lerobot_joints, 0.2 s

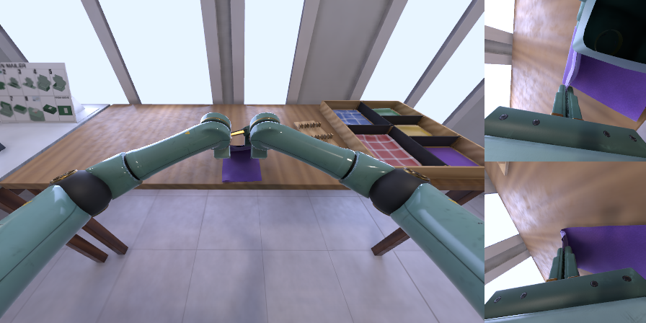R joints 87 16 -72 82 59 -91 2, 712 -48 83, 69 5 -72, -72 3 -69, 2. L joints 86 17 -72 83 59 -92 2, 713 61 83, 69 -3 -72, -72 -4 -69, 2. Torso joints 190. Base. Head 0 42. Camera 219 0 449, 74 0 -67, 0 -100 0
{"right_j1.pos": 86.9, "right_j2.pos": 15.5, "right_j3.pos": -72.4, "right_j4.pos": 82.3, "right_j5.pos": 59.3, "right_j6.pos": -90.6, "right_j7.pos": 1.6, "right_grip.pos": 2, "left_j1.pos": 86.2, "left_j2.pos": 16.9, "left_j3.pos": -71.5, "left_j4.pos": 83.4, "left_j5.pos": 59.3, "left_j6.pos": -91.5, "left_j7.pos": 1.9, "left_grip.pos": 2, "t1.pos": 190.4, "forward.pos": 0.0, "left.pos": 0.0, "turn_left.pos": 0.0, "pan.pos": 0.0, "tilt.pos": 42.0}

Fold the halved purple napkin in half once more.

{"right_j1.pos": 86.4, "right_j2.pos": 16.0, "right_j3.pos": -72.7, "right_j4.pos": 83.9, "right_j5.pos": 58.6, "right_j6.pos": -91.1, "right_j7.pos": 2.7, "right_grip.pos": 0, "left_j1.pos": 85.7, "left_j2.pos": 17.4, "left_j3.pos": -71.7, "left_j4.pos": 84.9, "left_j5.pos": 58.6, "left_j6.pos": -92.0, "left_j7.pos": 3.0, "left_grip.pos": 0, "t1.pos": 190.4, "forward.pos": -0.2, "left.pos": 0.0, "turn_left.pos": 0.0, "pan.pos": 0.1, "tilt.pos": 42.0}
